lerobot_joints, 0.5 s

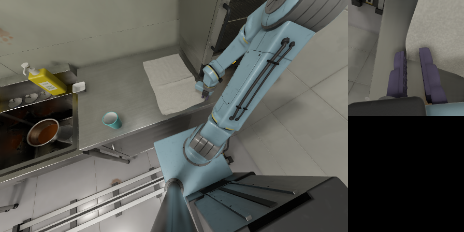R joints 60 26 34 142 -52 31 -116, 316 -169 22, -8 -4 -100, 85 53 -8, 16. Torso joints 491. Camera -2 162 607, 42 -16 -90, -36 -93 0
{"j1.pos": 59.8, "j2.pos": 25.9, "j3.pos": 34.5, "j4.pos": 141.5, "j5.pos": -52.0, "j6.pos": 30.9, "j7.pos": -116.0, "grip.pos": 22, "t1.pos": 490.6}

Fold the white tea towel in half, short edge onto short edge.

{"j1.pos": 68.0, "j2.pos": 21.5, "j3.pos": 42.0, "j4.pos": 139.6, "j5.pos": -45.8, "j6.pos": 37.6, "j7.pos": -127.1, "grip.pos": 40, "t1.pos": 490.9}
